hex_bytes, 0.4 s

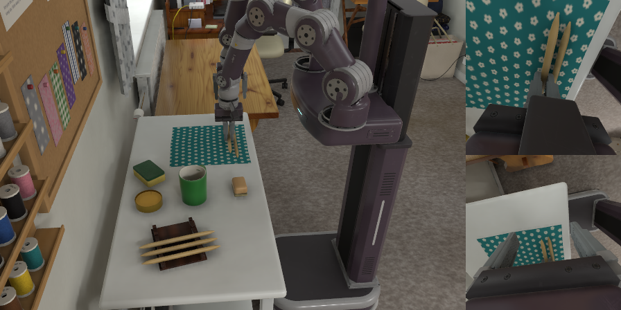R -14 723 1480, 1 100 0, 100 -1 7, 94. L -21 805 1319, -1 100 1, 100 1 6, 10. Base. Camera 833, 0 56 83, 100 1 0

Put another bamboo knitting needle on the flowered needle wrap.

8008008008008008000007E87E28A280F7F97EABAA800800800
